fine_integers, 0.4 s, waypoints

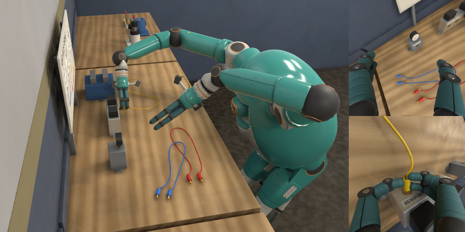R 607 -223 39, 4 56 -83, -5 83 56, 6, tips 0 -13 128, 12 10 129, -12 11 130. L 498 204 240, 71 -22 -67, -50 -82 -26, 126, tips 0 75 145, 12 -74 147, -12 -74 147. Base. Camera 672 1213 859, -17 -84 -51, -98 20 0
60743,-22337,3852,-648,29541,9075,621,0,-1276,12832,1152,969,12928,-1151,1141,13015,49839,20399,23992,-26930,9287,-12682,12610,0,7513,14545,1151,-7408,14654,-1151,-7408,14653,0,0,0

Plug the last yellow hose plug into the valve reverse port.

62056,-22344,3932,-740,29626,9148,0,0,20,11990,1152,-48,12380,-1152,-86,12357,49881,20448,23935,-26936,9287,-12674,12610,0,7516,14544,1151,-7410,14652,-1152,-7410,14652,-24,0,-3
